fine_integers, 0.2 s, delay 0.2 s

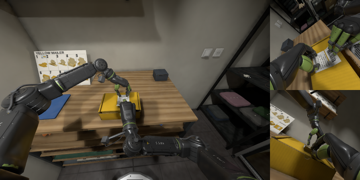R 449 69 100, 80 20 -56, 56 5 82, 0, tips 15 39 124, 24 50 125, 7 51 126, -10 43 56, -22 42 51. L 531 75 105, -7 -1 -100, -14 99 0, 28, tips 15 -25 124, 21 -69 125, 4 -68 125, -12 -69 122, -28 -71 109. Base. Head 0 40. Camera 108 1 502, 77 0 -64, 0 -100 0
44911,6900,10022,15453,18089,10279,0,1472,3946,12386,2375,5034,12493,652,5079,12559,-1012,4312,5581,-2200,4165,5081,53098,7488,10501,2098,-30645,108,2823,1515,-2529,12414,2066,-6875,12517,379,-6829,12540,-1231,-6890,12187,-2782,-7128,10923,0,0,0,-9,6972

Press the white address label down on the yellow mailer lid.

44884,6902,10022,15447,18092,10266,0,1597,5026,12014,2203,4430,12246,611,4564,12228,-1025,4337,5570,-2124,4081,5149,52955,7613,8022,2096,-30642,117,2839,1536,-2573,12411,2063,-6880,12516,374,-6910,12583,-1234,-6957,12201,-2778,-7114,10922,7,5,-2,-2,6975
